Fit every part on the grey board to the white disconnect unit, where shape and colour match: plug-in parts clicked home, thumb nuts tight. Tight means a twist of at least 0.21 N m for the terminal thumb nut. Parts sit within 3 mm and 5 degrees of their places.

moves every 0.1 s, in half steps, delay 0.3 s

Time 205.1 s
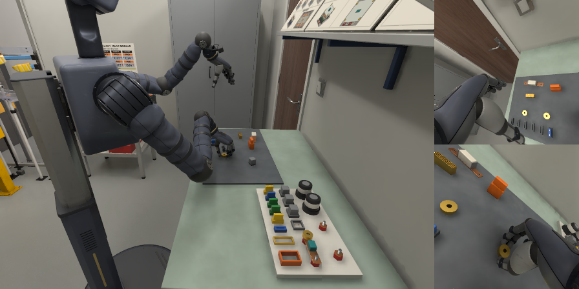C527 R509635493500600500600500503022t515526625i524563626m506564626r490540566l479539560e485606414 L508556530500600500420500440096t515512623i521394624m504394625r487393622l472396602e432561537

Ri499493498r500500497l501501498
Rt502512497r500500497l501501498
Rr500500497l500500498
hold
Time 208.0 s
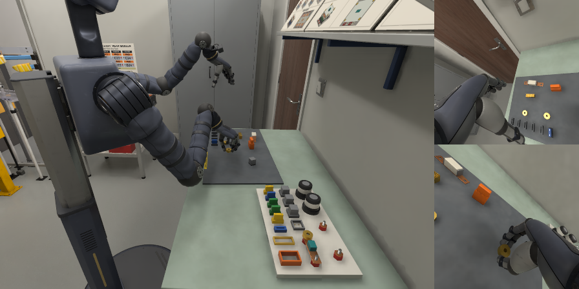C527 R518624482501600500600500503020t516529624i524563626m506565625r490543556l478542550e479611408 L508556531500600500420500440096t515512623i521394624m504394625r487393622l472396602e432561537

R560490413e526492424
R559490409e518490425
R557490407e514490426
R555490408e510488427
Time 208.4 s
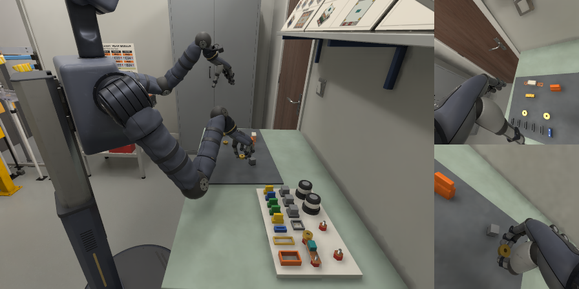C527 R532622463500600500600500502019t515529624i524563625m506565625r490543556l478542550e484610392 L508556531500600500420500440096t515512623i521394624m504394625r487393622l472396602e432561537

R553490408e508484427
R551488406
R548490405
R546490403500502498500
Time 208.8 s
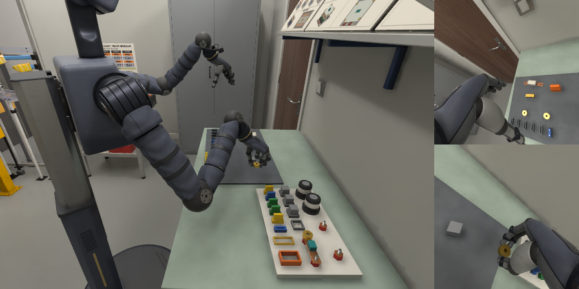C527 R543620445500600500600500502019t515529624i524563625m506565625r490543556l478542550e486608380 L508556530500600500420500440096t515512623i521394624m504394625r487393622l472396602e432561537

R544490402
R539488400
R535488399
R528490397
